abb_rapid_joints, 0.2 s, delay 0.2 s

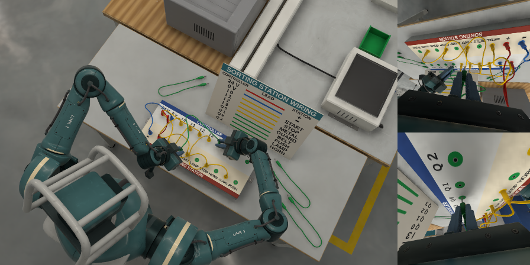R joints 67 46 -93 80 121 -53 -81, 485 -155 86, -5 65 -76, -100 -8 -1, 10. L joints 113 3 -120 126 56 -61 113, 352 -45 208, 48 -21 -85, 40 92 0, 10. Torso joints 474. Base. Camera 110 -253 1511, 25 13 -96, 49 -87 1
T_ROB_R: MoveAbsJ [66.9,46.1,-92.5,79.5,120.8,-53.3,-81.1], vmax, fine, tool0;
T_ROB_R: g_MoveTo 10.2;
T_ROB_L: MoveAbsJ [112.7,2.9,-120.0,126.1,56.3,-61.2,112.9], vmax, fine, tool0;
T_ROB_L: g_MoveTo 10.0;
Set_torso [473.5];
Set_base [0.0,0.0,0.0];

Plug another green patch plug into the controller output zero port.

T_ROB_R: MoveAbsJ [66.7,45.5,-93.7,78.5,121.8,-52.5,-82.3], vmax, fine, tool0;
T_ROB_R: g_MoveTo 0.2;
T_ROB_L: MoveAbsJ [112.6,2.9,-120.1,126.1,56.2,-61.2,112.9], vmax, fine, tool0;
T_ROB_L: g_MoveTo 0.0;
